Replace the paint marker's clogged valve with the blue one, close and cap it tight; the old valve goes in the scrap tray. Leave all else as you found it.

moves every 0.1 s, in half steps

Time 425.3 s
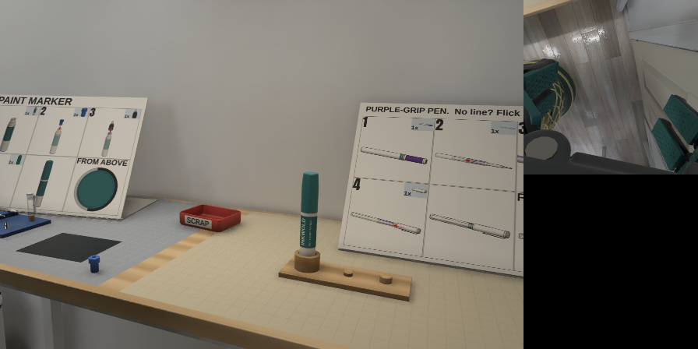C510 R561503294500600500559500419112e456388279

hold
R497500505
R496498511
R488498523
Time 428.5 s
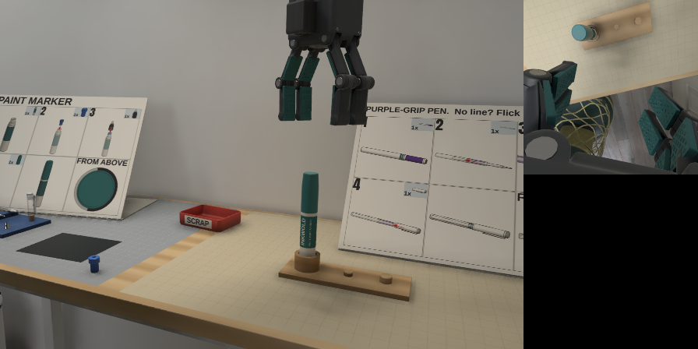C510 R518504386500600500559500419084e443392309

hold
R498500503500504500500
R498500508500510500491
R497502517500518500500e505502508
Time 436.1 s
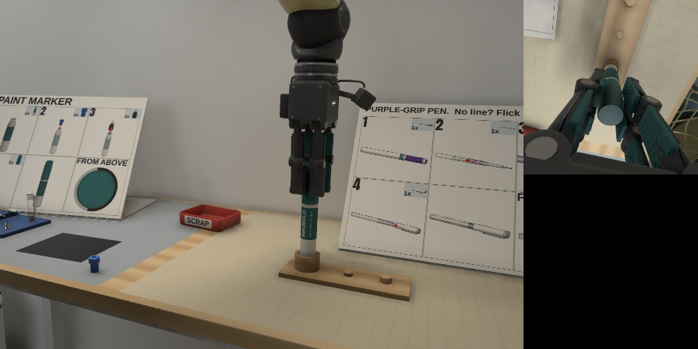C510 R518530407500600500460500408023e461403327

R498510499
R498510499
R498510499
R500510500
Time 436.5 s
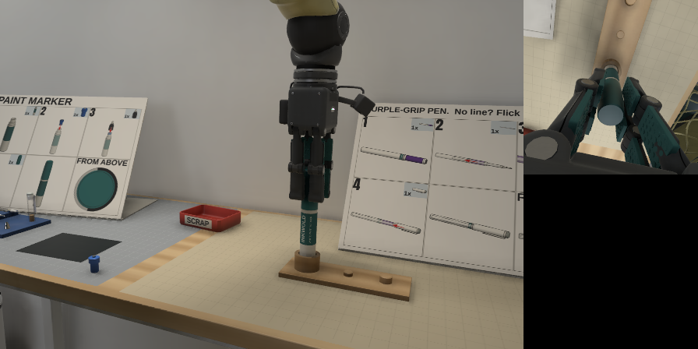C510 R518533407500600500460500408023e461404328

R500508500
R500504500
hold
hold
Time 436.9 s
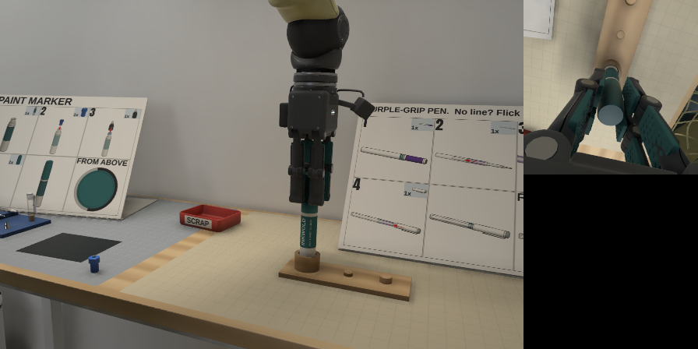C510 R518533407500600500460500408023e461404328

R497502501500490500500
R498504499500478500500
R500504500500468500500
R500504500500460500500
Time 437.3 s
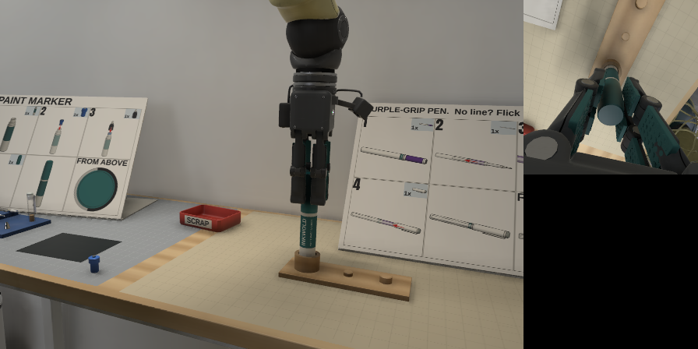C510 R518533407500600500477500403023e464404326

R500504500500454500500
R498504499500454500500e539504474
R498504499500464500500
R501504498500474500500
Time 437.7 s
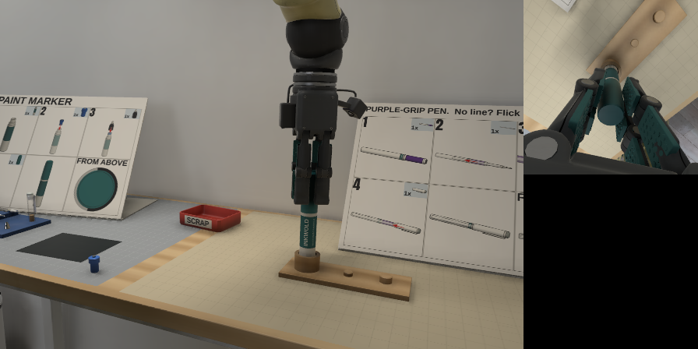C510 R518533406500600500507500400023e471405321

R500504500500486500500
hold
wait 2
R501504498503498499500
R500502496504500500500
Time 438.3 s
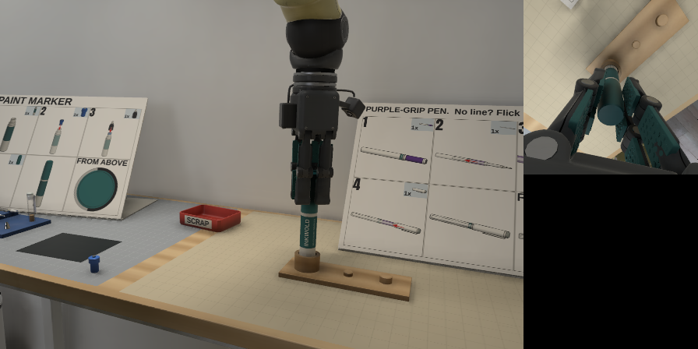C510 R518533406500600501511501401023e473405320

R500502496506500501500
R501502494507500500500
R500502493507500500500
hold
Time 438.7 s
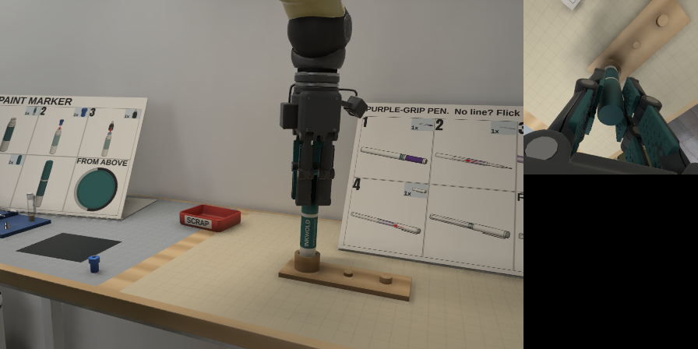C510 R518533405500600505511505401023e474404316

R499502497503500499500
R499502497
R499502497502500501500
hold
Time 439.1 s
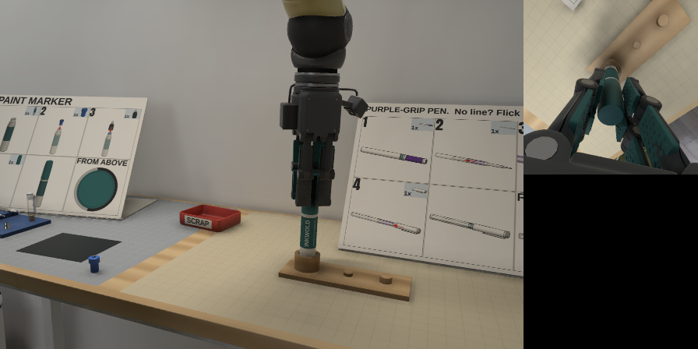C510 R518533404499600507511507401023e475403315

R500502500
hold
R500502500500500500500
R499502497503500499500
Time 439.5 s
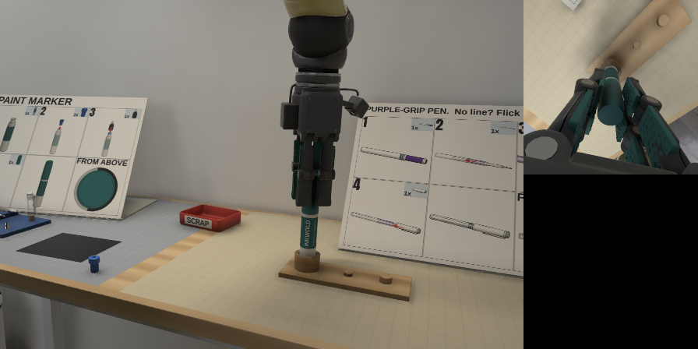C510 R518533404499600507511507401023e475403315

hold
R500502496503500499500
R500502496503500502500
hold
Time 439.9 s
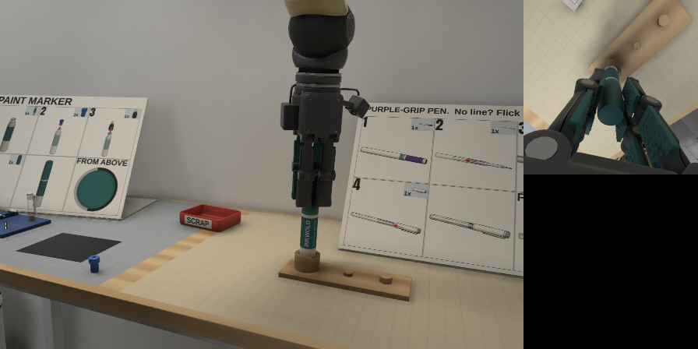C510 R518533404499600510511510401023e476403313

hold
hold
R499502497503500499500
hold
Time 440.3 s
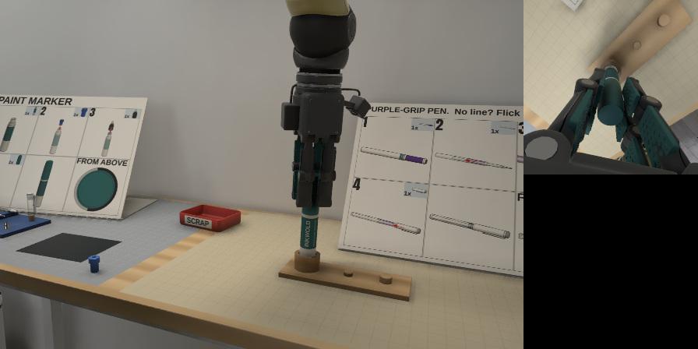C510 R518533404499599510511510401023e476403312

R500504496
R500504496502500501500
hold
hold
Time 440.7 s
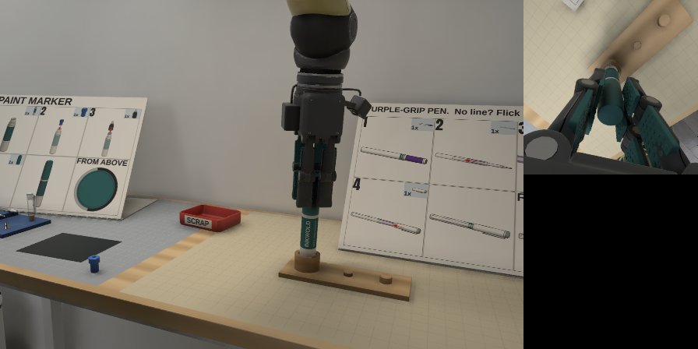C510 R519533403499599511511512401023e476403311

R499502497
R500500496
R500496496
R500494496
hold
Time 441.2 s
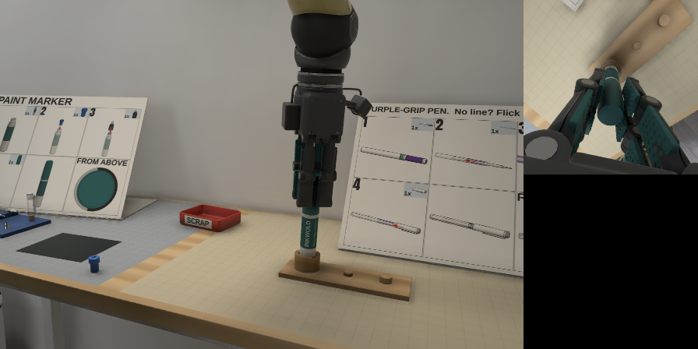C510 R519533403499599512511512401023e476402311

R499496495
R500496496500500500500
hold
hold
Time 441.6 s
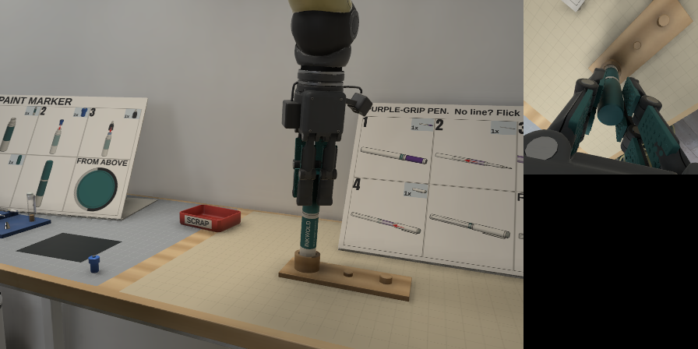C510 R519532403499599512511512401023e477402310

hold
R499496497
R499494497
R499492497
R499492497
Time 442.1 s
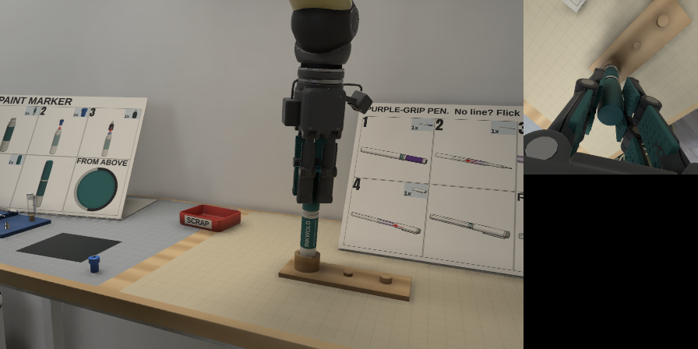C510 R519531403499599512511512401023e476402310

R499492497
R499494497
R499496497
hold
hold
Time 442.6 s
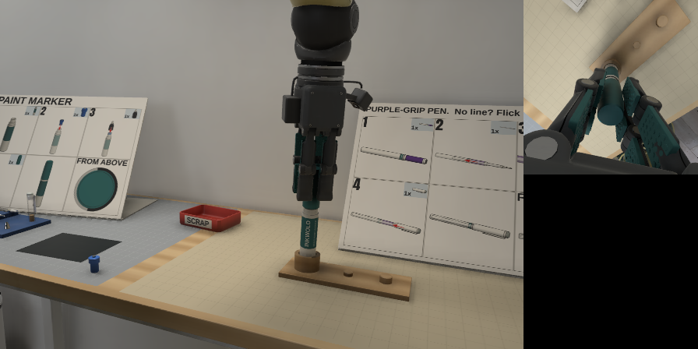C510 R519531403499599512511512401023e476402310

R499494497498500499500
R500492500
R499488502496500500500
R499488502493500500500
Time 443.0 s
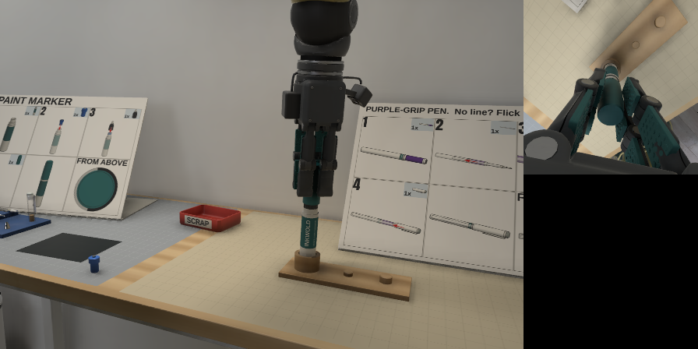C510 R519529403499599510511510401023e475401310

R500486504493500500500
R499484509494500499500
R499480509494500499500
R498478508494500499500
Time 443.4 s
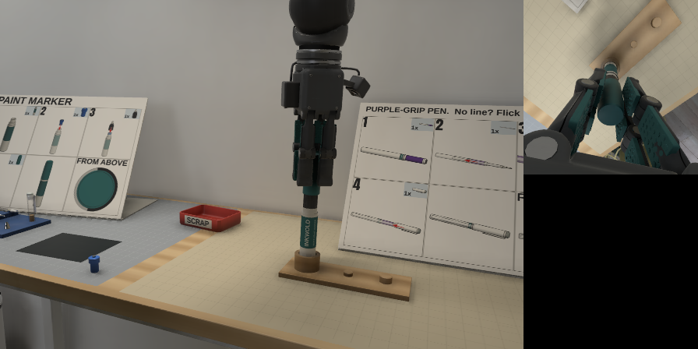C510 R519525405500600505511505401023e472401313

R500474507494500499500
R501470505496500500500
R500468504496500500500
R497470505496500500500e495496497
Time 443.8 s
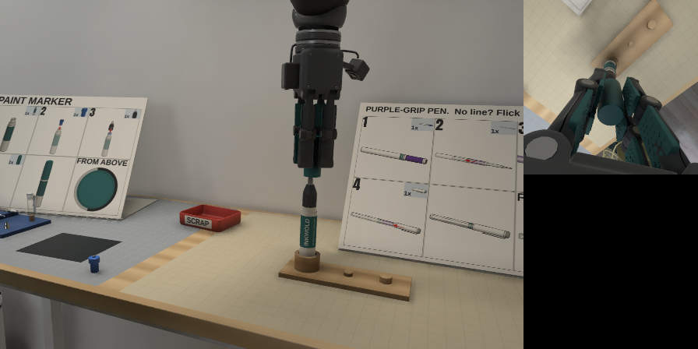C510 R518519406500600501511501401023e469400314

R497476505
R498480503497500501500
hold
hold
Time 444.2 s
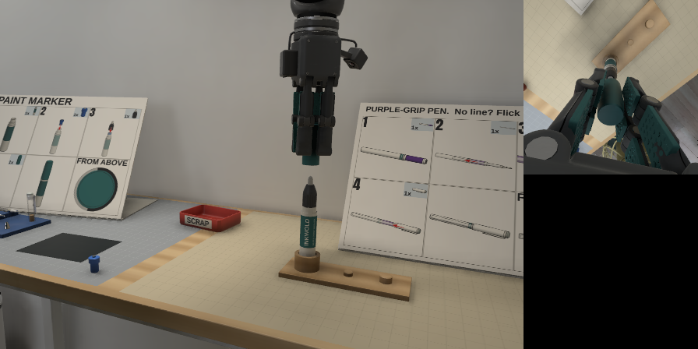C510 R518515407500600500511500401023e468400314

hold
hold
R504498498500502500500
R510498495500506500500
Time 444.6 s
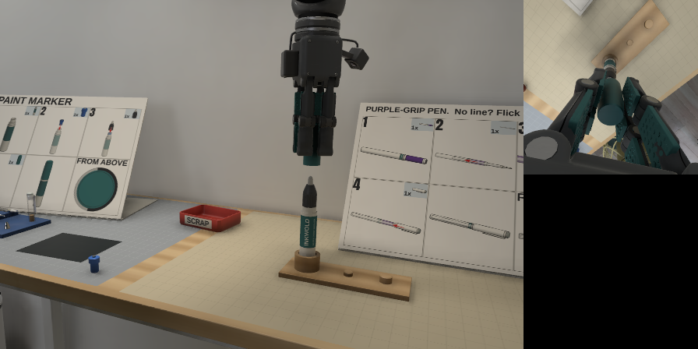C510 R519515406500600500510500400023e468400314

R520500491500512500500
R528500489500516500500
R537498485500522500500
R545498480501528498500
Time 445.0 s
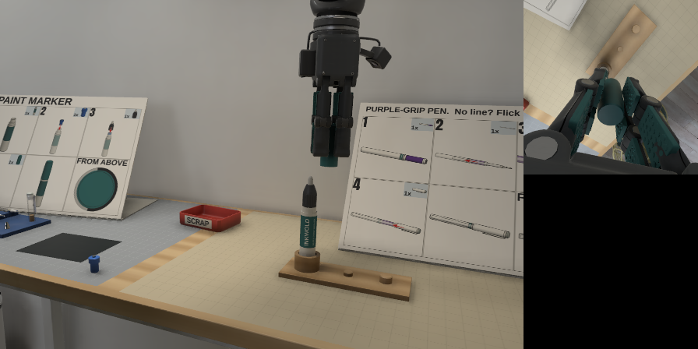C510 R524515404500600500498500400023e469400314

R548500478501530498500
R551504477500532500500
R553512478498532499500
R551522482498532499500
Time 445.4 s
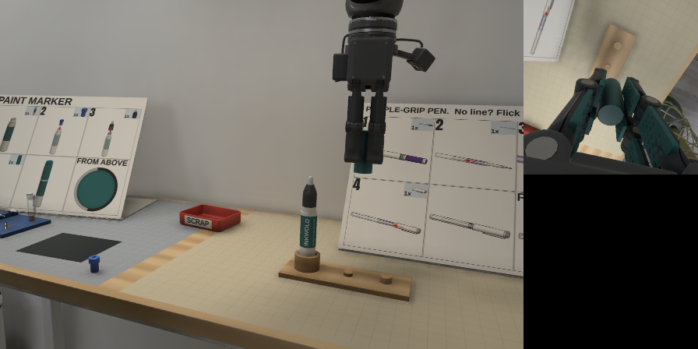C510 R537517398500600500471500404023e471401315

R542532485501534498500
R535542488501534498500
R526550492500532500500
R520552494500532500500
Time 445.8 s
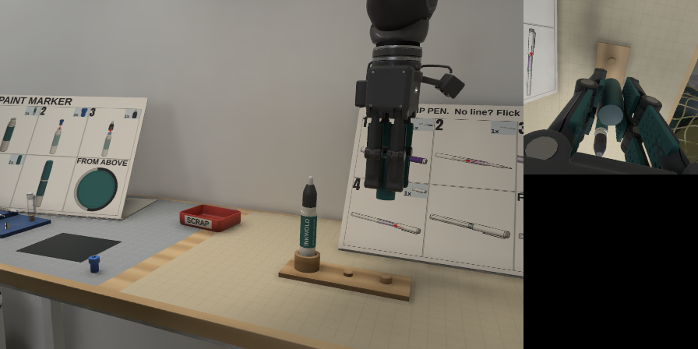C510 R544527396499600500448500415023e473405321

R514554497498532499500e508520533
R508552498499532497500
R504552498501532498500
R499550497500530500500
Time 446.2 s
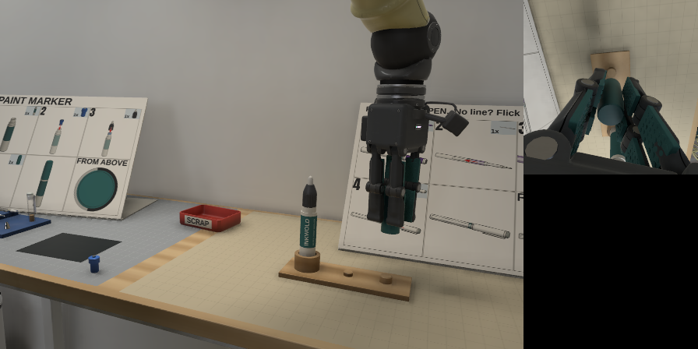C510 R546539395500600500428500430023e474410329

R498544499500524500500
R498536499500518500500
R498522499501512498500
R498512499501508498500
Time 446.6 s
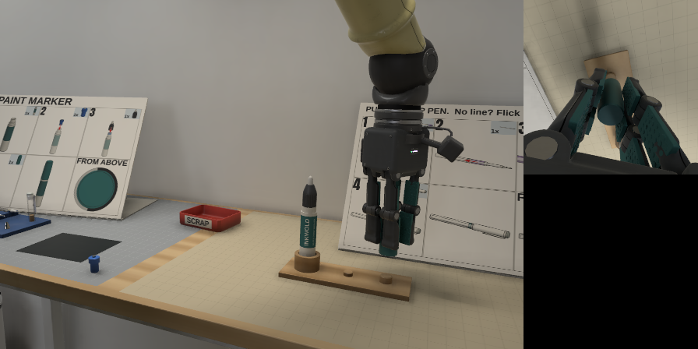C510 R546546395500600500420500440023e474413334

R500506500
hold
hold
hold
R498504499
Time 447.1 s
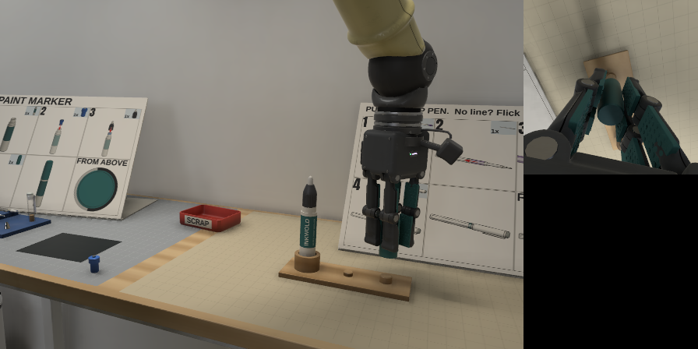C510 R546546395501600500419501441023e474413335

R497510501
R497516501
R498520499
R500522500
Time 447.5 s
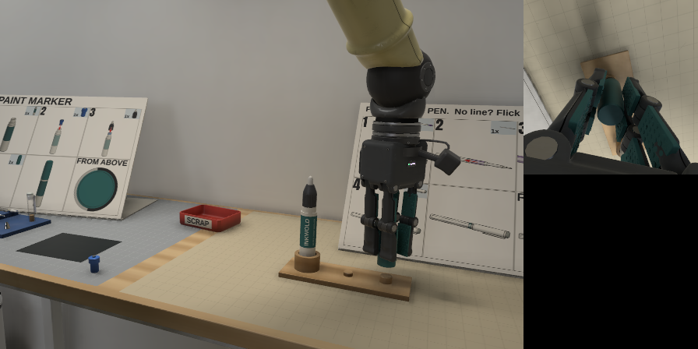C510 R546550395500600500419500441023e475414336

R500522500
R501522498
R501522498
R499518497
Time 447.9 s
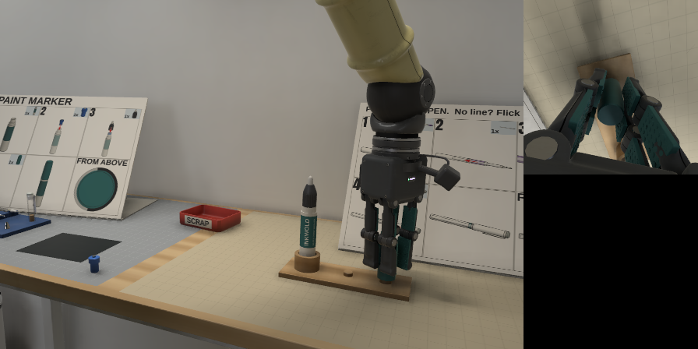C510 R546555395500600500419500441023e477416337

R498512499
R498504499
hold
R500500500
hold
R500500500499500502520
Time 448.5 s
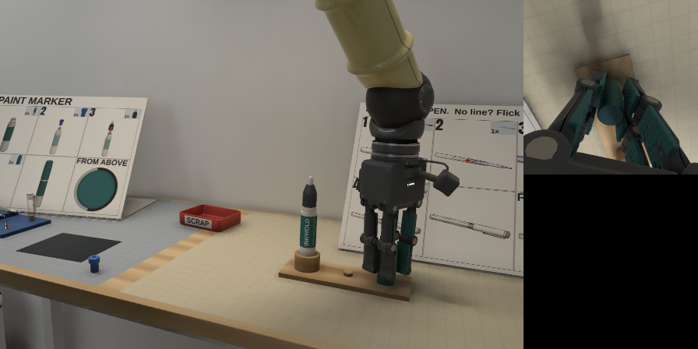C510 R546556395501600500419501441023e477417338

hold
hold
hold
hold
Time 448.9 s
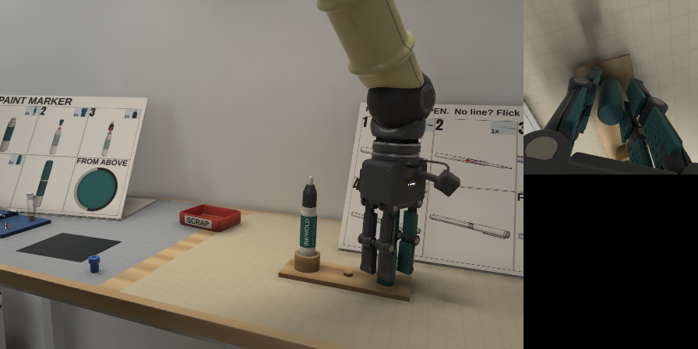C510 R546556395500600500419500441041e478417338

hold
hold
R498496499
R498490499
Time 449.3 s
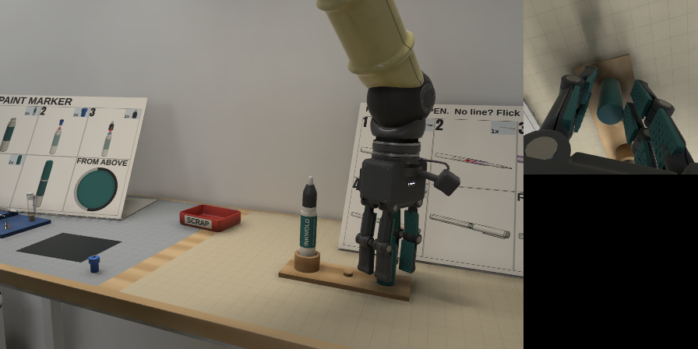C510 R546556394500600500419500441043e478417338

R500478500
R502466501
R502454501
R499446502
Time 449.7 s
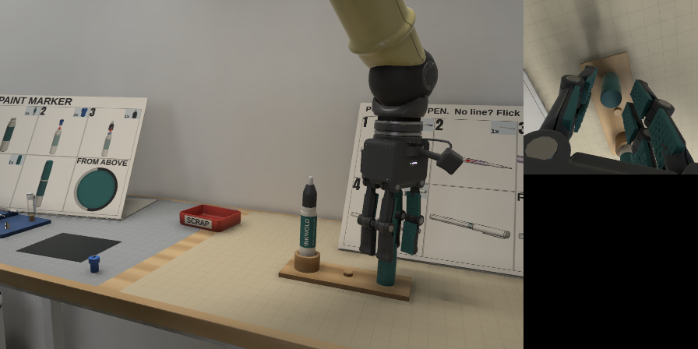C510 R546548395500600500419500441043e475414336

R499452502
R499464502e491486483
R501482503500500500500
hold
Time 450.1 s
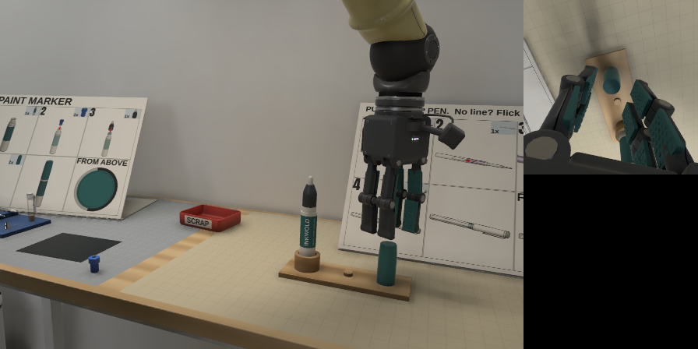C510 R546541395500600500419500441043e473411333

hold
hold
R500492500500504500500
R500482500500508500500
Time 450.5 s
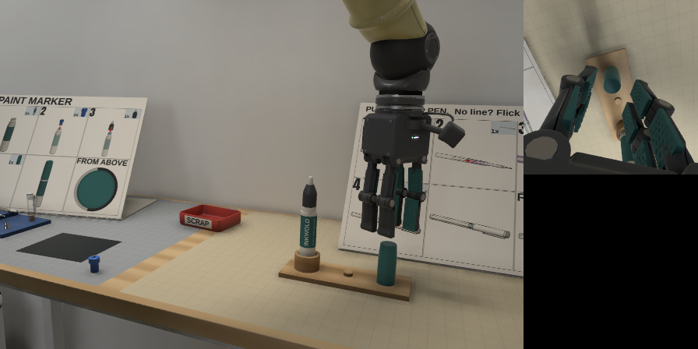C510 R546540395500600500418500442043e472411333

R498468499500514500500
R497456498500520500500
R497440498500524500500
R493430500500528500500
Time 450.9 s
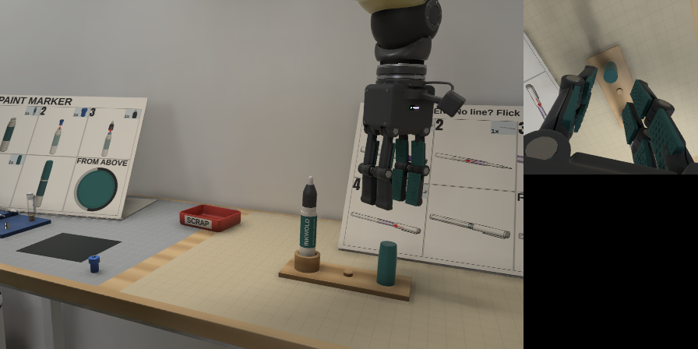C510 R545529395500600500410500456043e466408332

R479436508500530500500e468478483
R464448518500530500500e481476470
R446468524500530500500e483480474
R435484526500530500500e482484480
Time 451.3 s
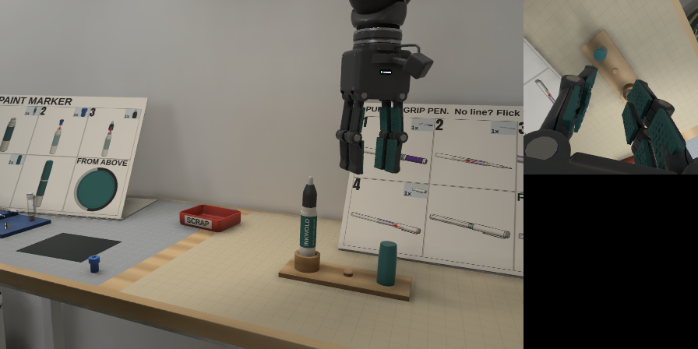C510 R536519399501600500402501478043e460403327

R433494530500530500500e484488483
R436498529499530502500e479492497
R443500524499526502500e478494501
R453500520500522500500e485494498
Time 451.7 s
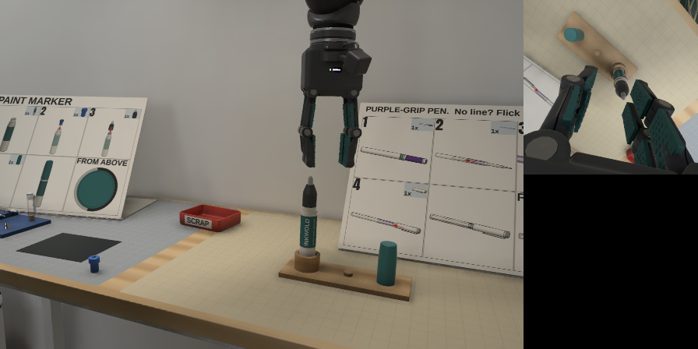C510 R523519405501600499400501500043e455401326

R467500513502516501500
R480500506502510501500
R490500505
hold
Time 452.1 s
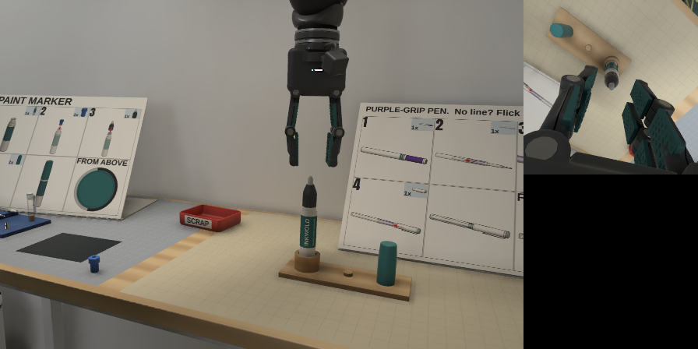C510 R519519406501600500400501506043e452400326

hold
hold
R499510502
R499522502500500500503
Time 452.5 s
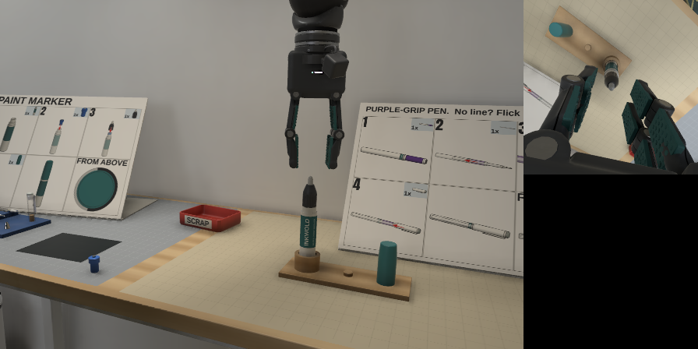C510 R519521406500600500400500506043e452401327

R500534500500500500503
R500542500500500500495
R497546501e518514516
R499544502500500500497
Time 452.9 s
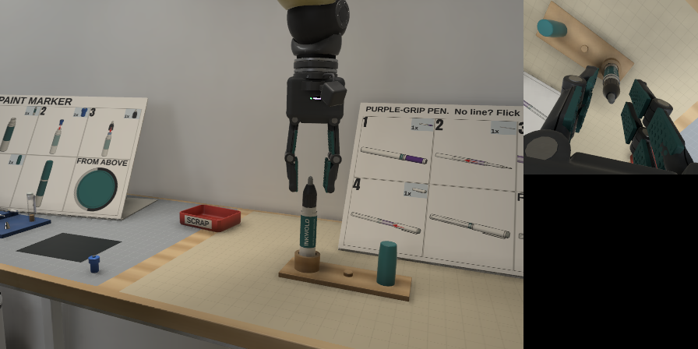C510 R519530407500600500400500506039e455403330

R499536502
R499524502
R497512501
hold
